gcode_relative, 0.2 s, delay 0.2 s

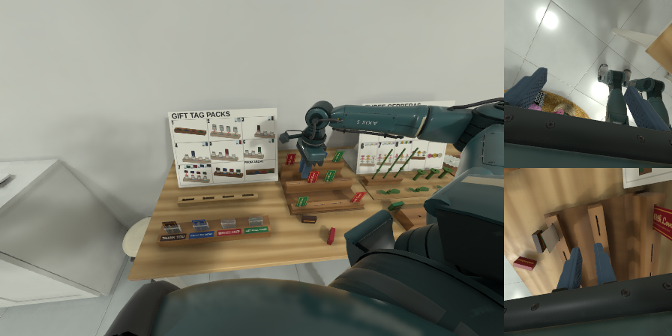R 394 -399 130, 0 0 -100, 92 -38 0, 19. L 352 378 213, 0 0 -100, 0 -100 0, 110. Base. Head -28 42. Camera 103 -39 534, 65 -35 -67, -47 -88 0

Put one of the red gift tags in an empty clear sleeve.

T1 G91 G1 X-1.5 Y-12.4 Z-2.9
